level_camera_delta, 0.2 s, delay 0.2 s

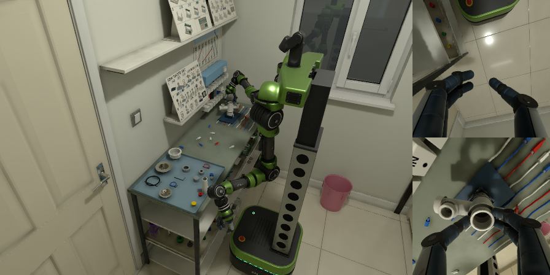R 206 1051 2100, 2 100 0, 92 -1 39, 36, tips 0 -26 145, 12 26 146, -12 28 146. L 100 1216 933, 0 100 0, 68 0 -73, 26, tips 0 22 146, 12 -21 146, -12 -21 146. Base. Camera 1980, 0 56 83, 100 0 0

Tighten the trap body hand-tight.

R500500500501612501483t500507498i500494499m500493499 L500500500500500500499i500500500m500500500 B500500500
